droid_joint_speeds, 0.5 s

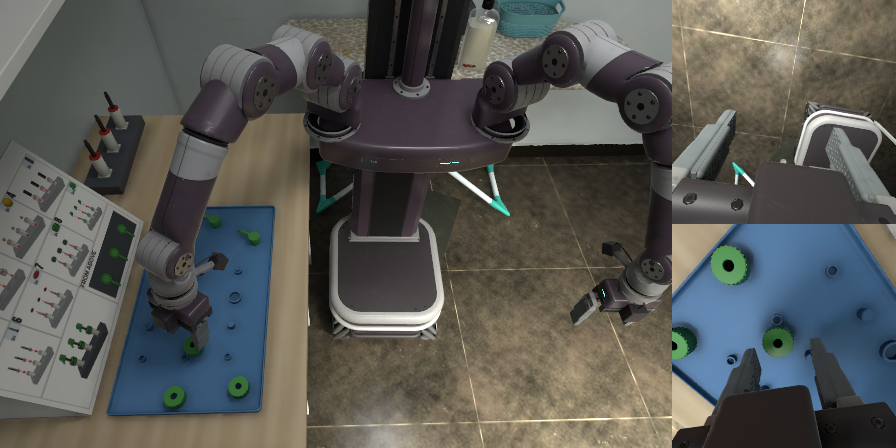R joints 29 43 16 73 -1 38 0, 526 -452 857, 14 -9 -99, -49 -87 1, 52. L joints 26 39 30 80 1 30 -27, 451 371 777, 0 0 -100, 0 -100 0, 94. Torso joints 646. Base. Camera 839 -182 1633, -59 0 -81, -1 100 1

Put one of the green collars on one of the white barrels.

[-0.02, 0.05, -0.02, -0.06, 0.00, 0.04, 0.00, 0.44, 0.00, 0.00, 0.00, 0.00, 0.00, 0.00, 0.00, 0.00, 0.000, 0.000, 0.000, 0.000]
